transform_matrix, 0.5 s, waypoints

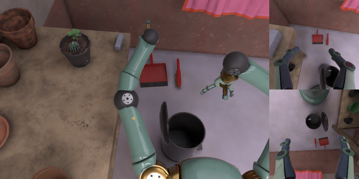R 356 -21 1029, 0 0 -100, 0 100 0, 83, tips 0 -50 96, 0 49 97. L 657 239 958, 69 8 -72, 11 -99 -1, 53, tips 0 32 97, 0 -32 97. Camera -52 211 1716, 50 6 -86, 11 -99 -1
right matrix: -1.000 0.000 -0.002 0.356 0.000 1.000 -0.003 -0.021 0.002 -0.003 -1.000 1.029; gripper: 0.083; thumb: 0.000 -0.050 0.096; index: 0.000 0.049 0.097
left matrix: 0.720 0.106 0.686 0.657 0.073 -0.994 0.077 0.239 0.690 -0.005 -0.724 0.958; gripper: 0.053; thumb: 0.000 0.032 0.097; index: 0.000 -0.032 0.097

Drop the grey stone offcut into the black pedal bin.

right matrix: -1.000 0.000 -0.002 0.356 0.000 1.000 -0.001 -0.020 0.002 -0.001 -1.000 1.029
left matrix: 0.679 0.128 0.723 0.674 0.082 -0.992 0.098 0.351 0.729 -0.007 -0.684 0.952
